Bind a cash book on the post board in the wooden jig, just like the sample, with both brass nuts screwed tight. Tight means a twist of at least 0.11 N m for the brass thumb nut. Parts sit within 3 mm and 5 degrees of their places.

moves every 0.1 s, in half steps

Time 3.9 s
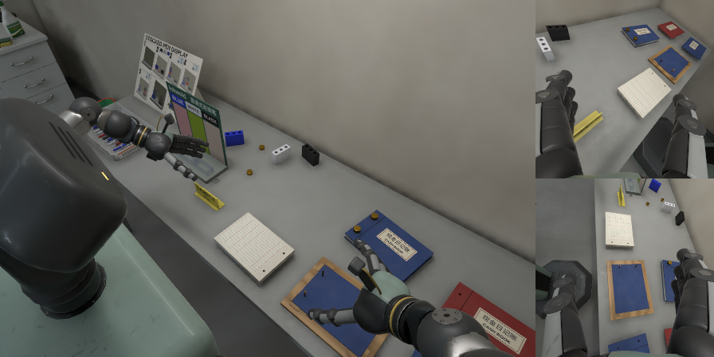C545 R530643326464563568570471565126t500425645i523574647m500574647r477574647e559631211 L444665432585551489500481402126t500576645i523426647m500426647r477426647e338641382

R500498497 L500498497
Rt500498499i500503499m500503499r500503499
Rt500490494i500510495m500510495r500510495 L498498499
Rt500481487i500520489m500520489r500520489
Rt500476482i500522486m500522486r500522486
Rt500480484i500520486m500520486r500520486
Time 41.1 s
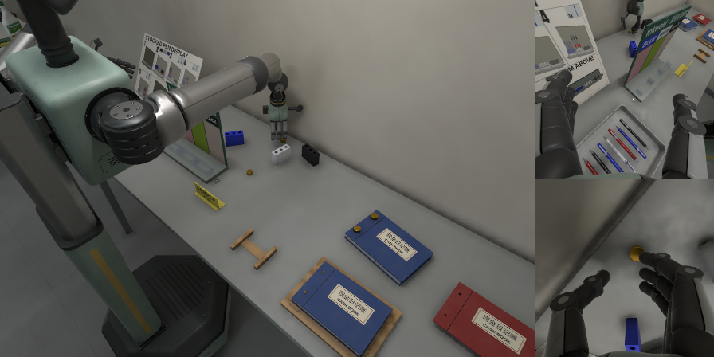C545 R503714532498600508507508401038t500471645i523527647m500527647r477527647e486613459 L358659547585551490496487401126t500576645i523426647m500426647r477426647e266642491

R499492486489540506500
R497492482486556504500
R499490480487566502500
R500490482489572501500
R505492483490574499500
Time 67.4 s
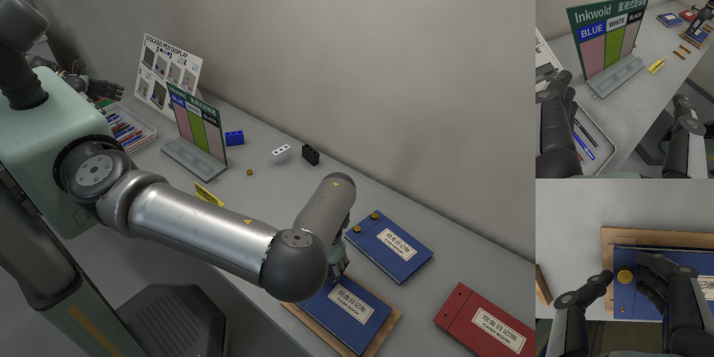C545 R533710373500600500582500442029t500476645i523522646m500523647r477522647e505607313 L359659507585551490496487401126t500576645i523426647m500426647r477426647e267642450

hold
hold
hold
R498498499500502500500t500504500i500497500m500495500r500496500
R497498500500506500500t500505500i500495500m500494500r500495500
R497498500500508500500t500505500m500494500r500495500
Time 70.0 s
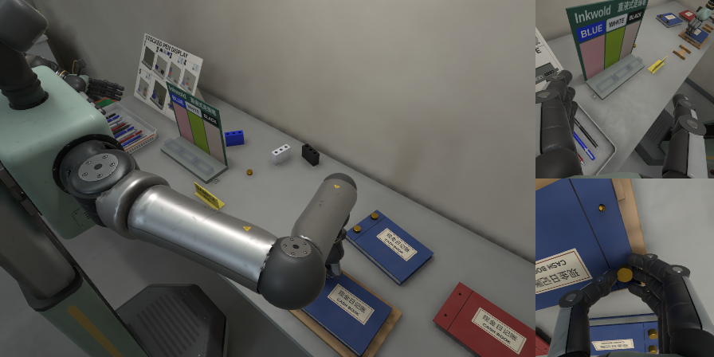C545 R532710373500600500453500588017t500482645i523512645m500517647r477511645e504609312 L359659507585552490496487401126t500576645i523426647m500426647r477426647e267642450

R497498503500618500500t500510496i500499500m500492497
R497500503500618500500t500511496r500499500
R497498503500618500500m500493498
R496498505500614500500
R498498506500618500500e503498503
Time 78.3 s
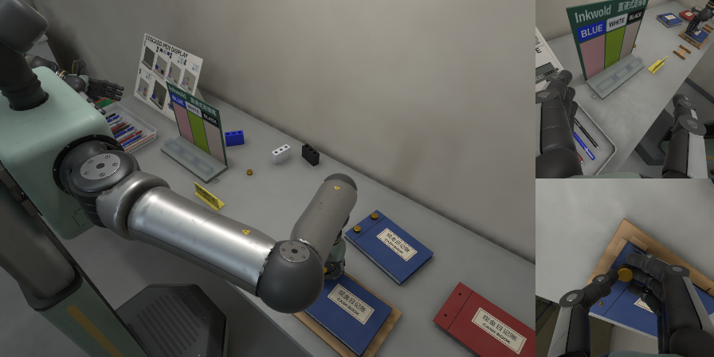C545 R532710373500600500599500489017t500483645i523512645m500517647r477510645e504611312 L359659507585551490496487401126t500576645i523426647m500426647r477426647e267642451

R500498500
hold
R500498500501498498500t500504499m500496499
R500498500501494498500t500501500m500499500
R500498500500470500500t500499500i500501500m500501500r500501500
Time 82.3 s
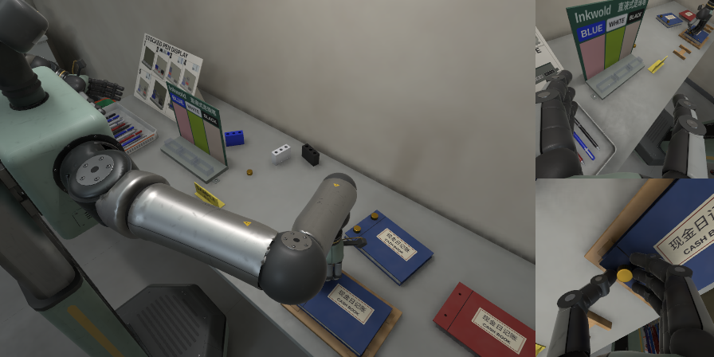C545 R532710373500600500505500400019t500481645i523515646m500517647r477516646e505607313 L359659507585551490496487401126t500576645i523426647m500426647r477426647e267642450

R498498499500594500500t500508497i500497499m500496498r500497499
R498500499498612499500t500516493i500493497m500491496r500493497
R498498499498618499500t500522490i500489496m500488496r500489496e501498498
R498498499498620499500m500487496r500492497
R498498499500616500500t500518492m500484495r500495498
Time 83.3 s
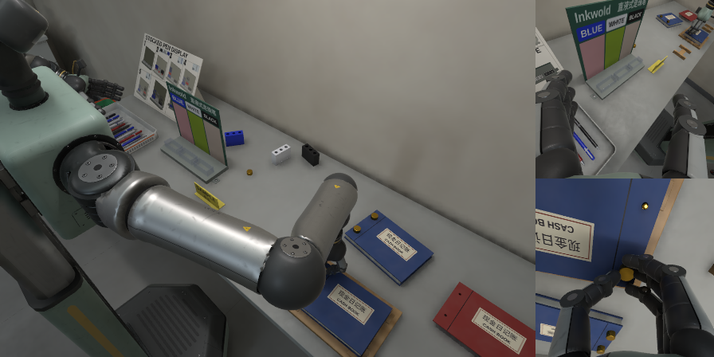C545 R533710373500600500414500551015t500486643i523507643m500519647r477507643e504609312 L359659507585551490496487401126t500576645i523426647m500426647r477426647e267642450

R495500503500618500500t500506498i500503501m500490496r500503501
R495502503500616500500m500488496r500503501
R497502503500616500500i500502501e502498501
R497500503500618500500r500501501
R499500504501620498500t500509497
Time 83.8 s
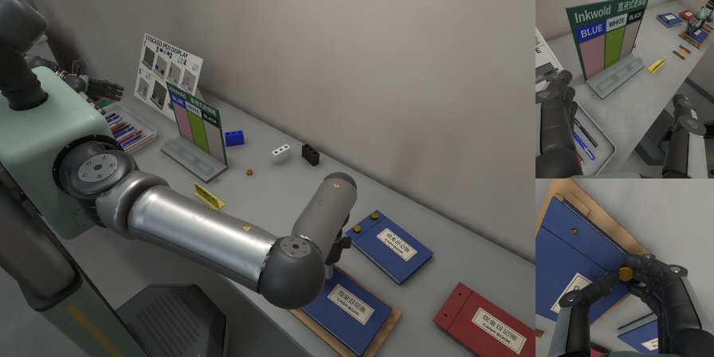C545 R532710373500600499507501600016t500484644i523509645m500517647r477510645e505609312 L359659507585551490496487401126t500576645i523426647m500426647r477426647e267642450

R499502504501618498500r500499500
R499500504501618498500t500509497
R500500503501618498500e501498498
R502500504501616498500t500508498
R502500504501618498500r500501500
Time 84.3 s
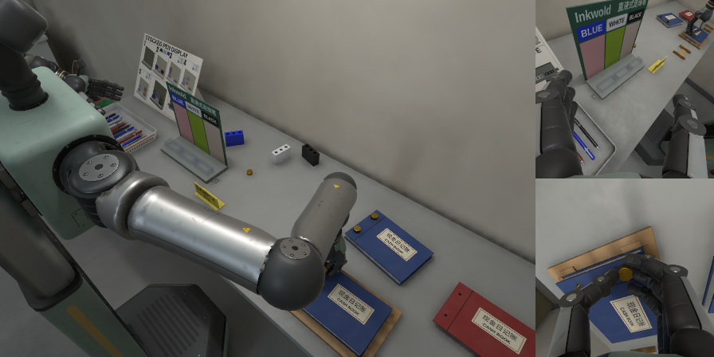C545 R532710373500600499592500540016t500484644i523509645m500517647r477509644e504610312 L358659507585551490496487401126t500576645i523426647m500426647r477426647e267642450

R500502503501610498500
R502502501501570498500t500507497m500490496
R502500501500526500500t500506498i500501500m500490497
hold
hold
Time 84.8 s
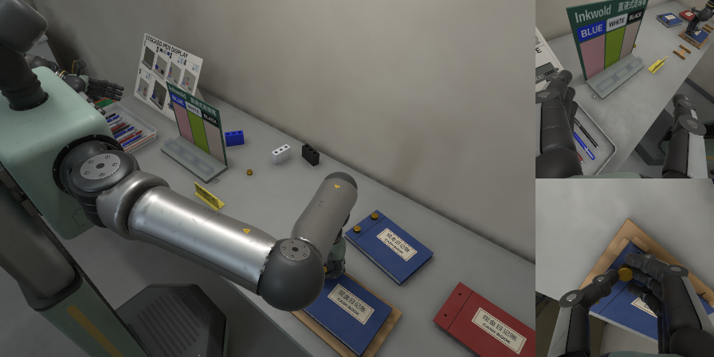C545 R532710373500600499600500498016t500484644i523510645m500517647r477510645e504611312 L358659507585551490496487401126t500576645i523426647m500426647r477426647e267642450

R500502500t500505498m500493497
Rt500502499m500498499
Rt500499500m500501500
R502496501501498498500r500501500
R500472503t500499500i500501500m500501500r500502500
R495446509504492495500t500499500i500502500m500501500
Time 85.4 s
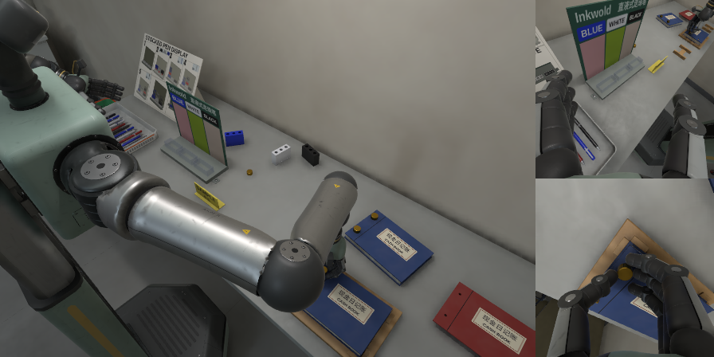C545 R532708373500600500600500499019t500482644i523510645m500519647r477511645e504610311 L359659507585552490496487401126t500576645i523426647m500426647r477426647e267642450

R477444535513464479500t500496500i500507501m500503500r500507501
R460458563520436462500t500492501i500511502m500506500r500511502
R448476580518420449500i500512502r500511502
R446490588513418442500r500508501
R448498590507420437500t500497500r500505500e506506508
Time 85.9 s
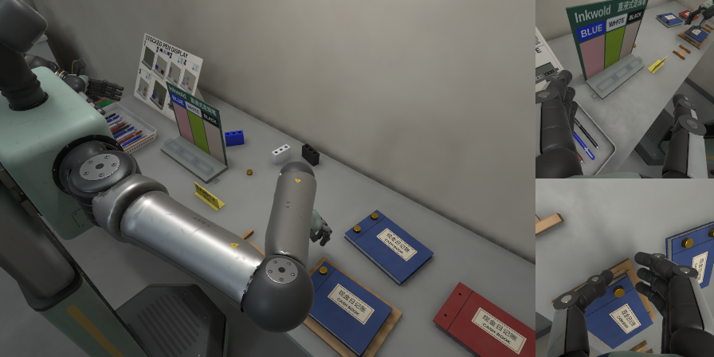C545 R523698391530593521579463549031t500475645i523523647m500525647r477522646e500610305 L358659507585551490496487401126t500576645i523426647m500426647r477426647e267642450

R452500585503426433500
R460496566498444445500
R470498546495460461500i500501500
R474500541494466468500
R476500540494468471500
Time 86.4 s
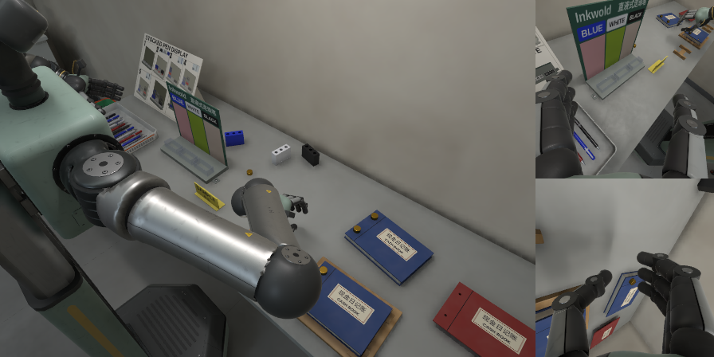C545 R514698409554574540523442578034t500474645i523525647m500525647r477525646e504614311 L359659507585551490496487401126t500576645i523426647m500426647r477426647e267642450

R476498543492468469500
R470496556488458465500e515516537
R465496567481450464500e527514563
R468494573476448463500
R466496572474450469500e523518568
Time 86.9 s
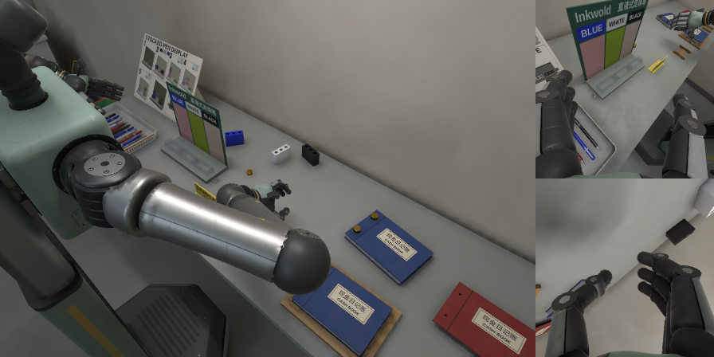C545 R506698425557564552473455585034t500474645i523525647m500525647r477525646e509619324 L358659507585551490496487401126t500576645i523426647m500426647r477426647e267642450

R467496567474452475500
R467496564472452478500
R470498559471456482500
R476500548474466488500e513496591
R481502539473472492500e513482600
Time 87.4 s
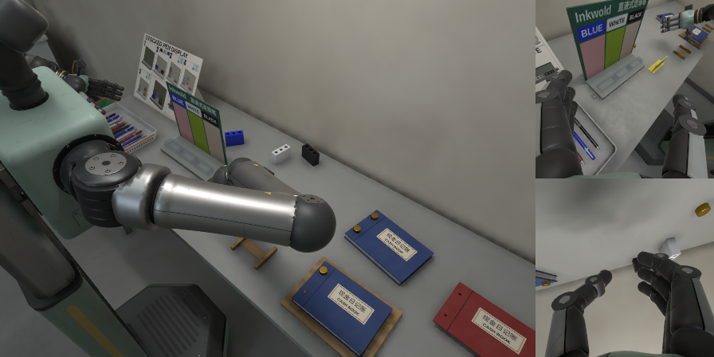C545 R497697442547568556434485574034t500474645i523525647m500525647r477525646e514620344 L359659507585551490496487401126t500576645i523426647m500426647r477426647e267642450

R484502536473472492500e505472597
R484502536473472492500
R479504545464466492500
R469508569446448495500e484458630
R462512589433430497500e467442649
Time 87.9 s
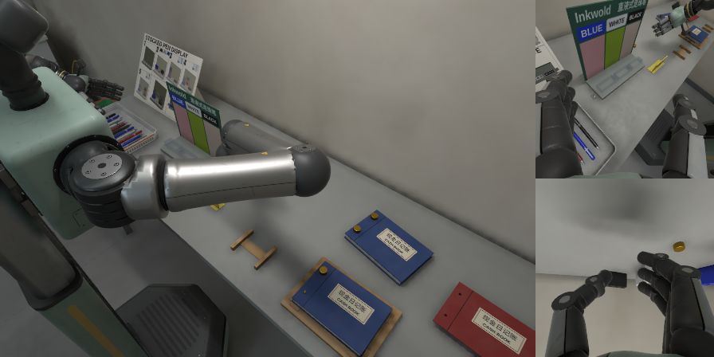C545 R491699456534583545413511547034t500474645i523525647m500525647r477525646e513612372 L359659507585552490496487401126t500576645i523426647m500426647r477426647e267642450

R459512598431422503500e450452651
R459512595435422510500
R461514580449428516500e429480626
R468518570457434518500e416472620 Le502504501
R478530555470448516500e417494600
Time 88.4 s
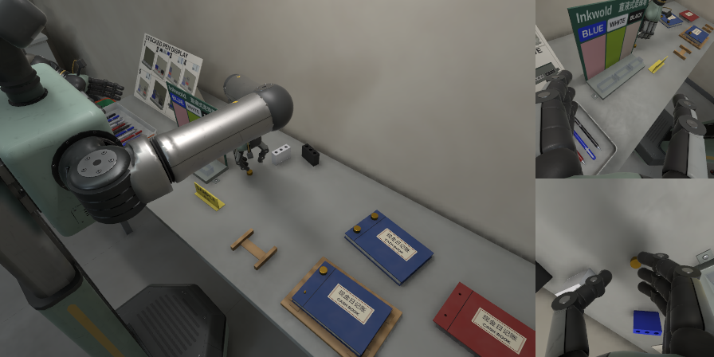C545 R480704479507599508404509473034t500474645i523525647m500525647r477525646e496602409 L358659507585552490496487401126t500576645i523426647m500426647r477426647e267641450

R484548536482466511500e438528568
R493544517492482506500e466532539
R499524502e484514515
R500504497502500501500e499500504
Re502502501
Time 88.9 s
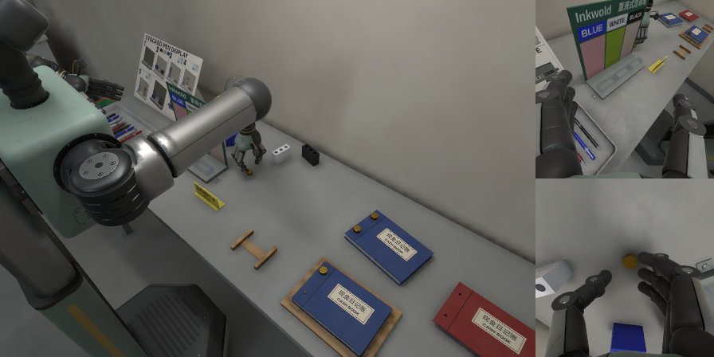C545 R477712484500600500410500457034t500474645i523525647m500525647r477525646e487606418 L359659507585551490496487401126t500576645i523426647m500426647r477426647e267642450

R500498497
hold
R498506490
R493518478
R493526478
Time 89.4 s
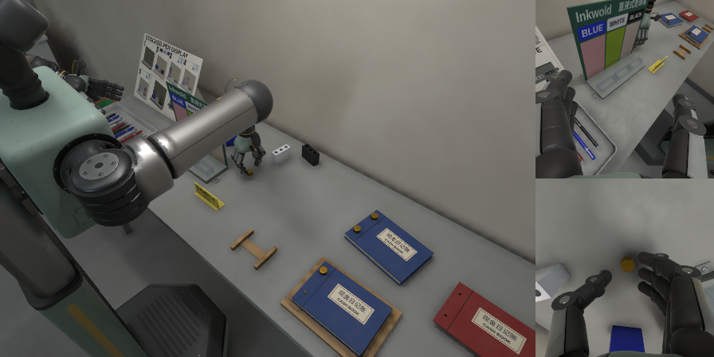C545 R476714482500600500409500458034t500474645i523525647m500525647r477525646e488608417 L358659507585551490496487401126t500576645i523426647m500426647r477426647e267642450

R496528489
R498520496
hold
hold
hold
hold
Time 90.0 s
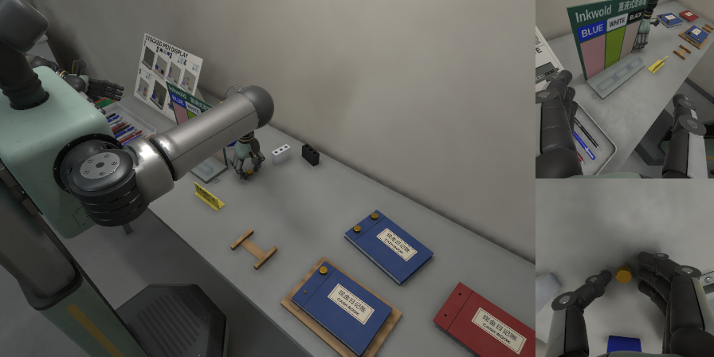C545 R476719481500600500409500458034t500474645i523525647m500525647r477525646e488610417 L358659507585551490496487401126t500576645i523426647m500426647r477426647e267642450

hold
hold
R501498496
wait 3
R500500497
R500504497
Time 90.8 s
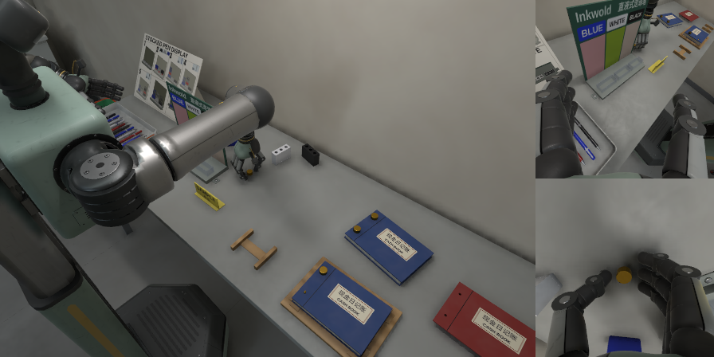C545 R476719481500600500409500458034t500474645i523525647m500525647r477525646e489610417 L358659507585551490496487401126t500576645i523426647m500426647r477426647e267642450

hold
hold
hold
R499498502t500503500i500496499m500495499r500497500
R498498506t500507500i500492499m500492499r500494500
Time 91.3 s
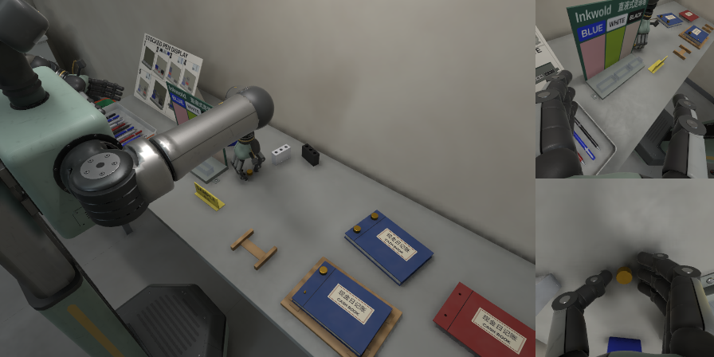C545 R476719481500600500409500458030t500475645i523523646m500523647r477524646e488611417 L358659507585551490496487401126t500576645i523426647m500426647r477426647e267642450

Rt500510500i500490500m500489500r500491500
Rt500510500i500491500m500495500r500490500
Rt500505500i500496500m500495500r500496500
Rt500498500i500496500m500500499r500496500
Rt500503499i500500499m500496499r500501500
Rt500506497i500498499m500495498r500499499
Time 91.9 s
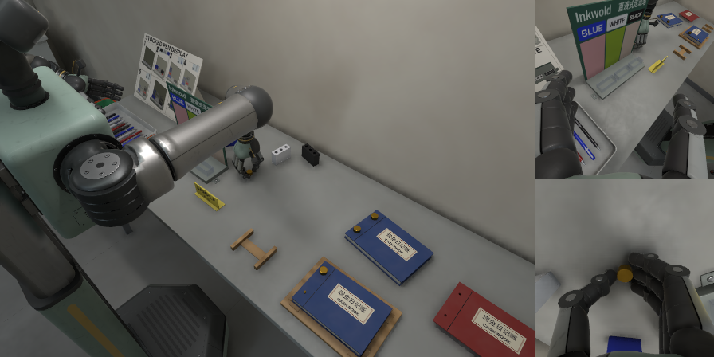C545 R476719482500600500409500458020t500481645i523513646m500518647r477514646e488611418 L358659507585551490496487401126t500576645i523426647m500426647r477426647e267642450

Rt500510496i500498499m500494498r500498499
Rt500509497m500494498
R500496497t500507498m500493498
R500486497m500491498
R503468497501498498500i500499500
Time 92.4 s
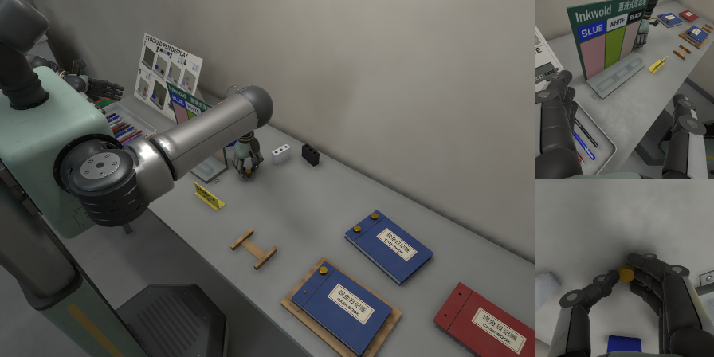C545 R476718482500600500409500458017t500484644i523512645m500519647r477513645e488610417 L358659507585551490496487401126t500576645i523426647m500426647r477426647e267642450

R512438484507492492500m500490497r500499500
R525418466513484485500
R549428439524470473500e571448410
R568454416530456460500e577466389
R582472404533450447500e569470379
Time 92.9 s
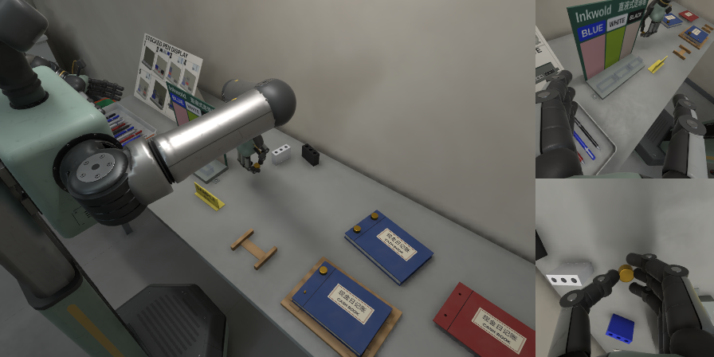C545 R487702471519596518423526441017t500484644i523511645m500519647r477512645e502598399 L358659507585551490496487401126t500576645i523426647m500426647r477426647e267642450

R582480401532450443500
R569486409525456445500e549512381
R557490423517464451500e543544378
R553492427511470454500e533544372
R544492438503478460500e515524401
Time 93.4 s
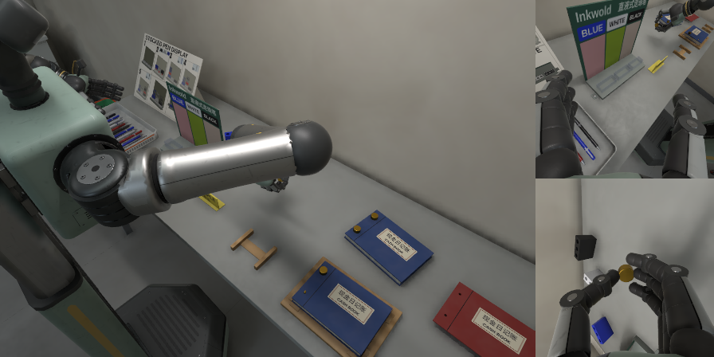C545 R506698449548573549473565429017t500484644i523511645m500519647r477512645e514601365 L358659507585551490496487401126t500576645i523426647m500426647r477426647e267642450

R533494447497484468500e504504435
R528498453495486472500e501490448
R526498456494486473500e496490444
R525496450491484474500e497494436
R527494439483484474500i500499500m500489497e495512421
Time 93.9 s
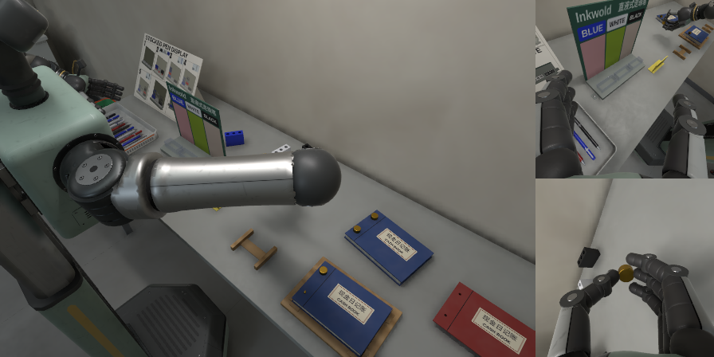C545 R514697436559561553501565424017t500484644i523511645m500519647r477512645e515601348 L358659507585551490496487401126t500576645i523426647m500426647r477426647e267642450

R528494429474484472500e489532400
R526496422467482471500e480542389
R522500415460476478500e465536373
R517498408454474489500e450528366
R511498406453472496500e443516383
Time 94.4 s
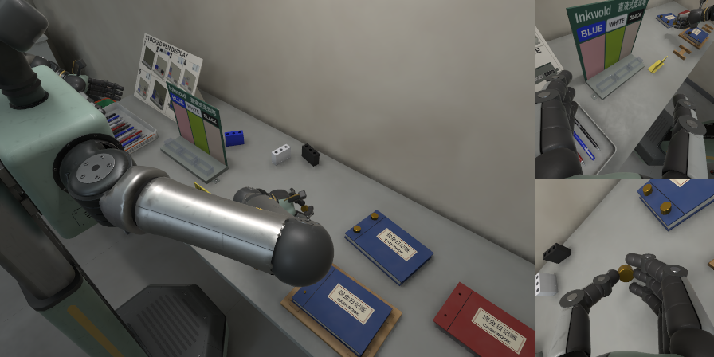C545 R521697414563565543527534410017t500484644i523510645m500518648r477512645e507609316 L359659507585551490496487401126t500576645i523426647m500426647r477426647e267642450

R506500412456472504500e453504414
R501498421458474511500e465496446
R501500421459474517500e470500458
R498502400452464527500
R497502380446456537500
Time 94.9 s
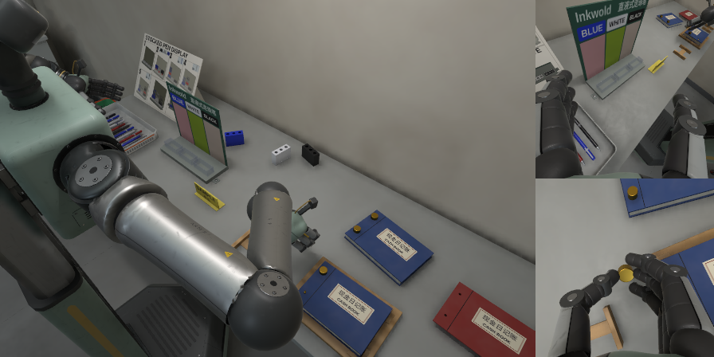C545 R521698389543586528551502414017t500484644i523510645m500518648r477512645e494611297 L359659507585551490496487401126t500576645i523426647m500426647r477426647e267642451

R495500370445450545500
R495504373449448549500
R495514403464460541500
R496524438478474528500m500489496r500499500
R498518469487486515500
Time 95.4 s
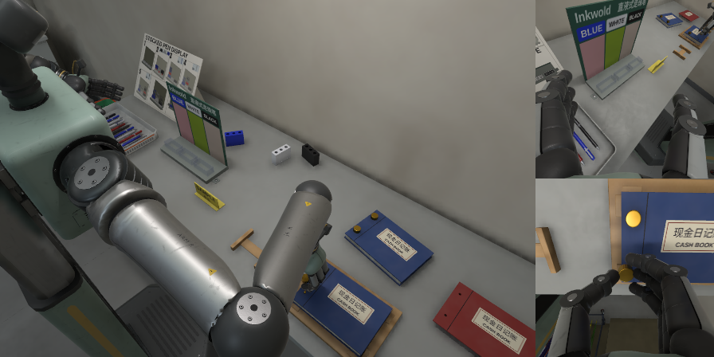C545 R519701361503600502580499441017t500484644i523510645m500518648r477512645e491611294 L359659507585551490496487401126t500576645i523426647m500426647r477426647e267642451

hold
hold
R498498499500500500500
hold
hold
